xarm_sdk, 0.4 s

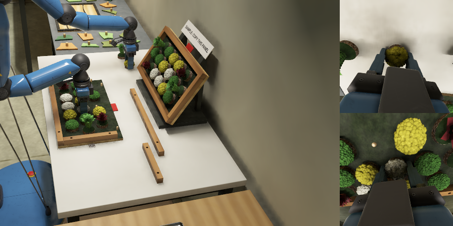R 342 -149 31, 1 0 -100, 0 -100 0, 51. L 637 255 19, 0 0 -100, 0 -100 0, 53. Base. Camera 172 -1651 1027, 29 78 -55, 95 -30 8
right.set_servo_cartesian([341.5, -148.9, 31.2, -179.9, -0.3, 0.2])
right.set_gripper_position(464)
left.set_servo_cartesian([636.9, 254.6, 19.2, -180.0, -0.1, 0.3])
left.set_gripper_position(476)
base.move(0.0, 0.0, 0.0)

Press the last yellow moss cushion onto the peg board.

right.set_servo_cartesian([342.7, -148.9, 24.4, -180.0, 0.2, 0.3])
right.set_gripper_position(591)
left.set_servo_cartesian([638.5, 253.4, 25.9, -179.9, 0.0, 0.3])
left.set_gripper_position(358)
base.move(0.0, 0.1, 0.0)
